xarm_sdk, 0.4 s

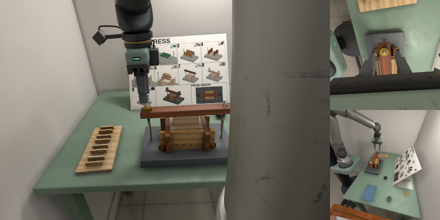R 423 143 950, 0 0 -100, 100 0 0, 44. Base. Camera -23 82 1156, 87 2 -50, -1 -100 -6
arm.set_servo_cartesian([423.0, 142.5, 950.4, 179.9, -0.2, 89.9])
arm.set_gripper_position(342)
base.move(0.0, 0.0, 0.0)

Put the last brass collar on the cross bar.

arm.set_servo_cartesian([421.4, 141.1, 971.2, 180.0, -0.2, 89.8])
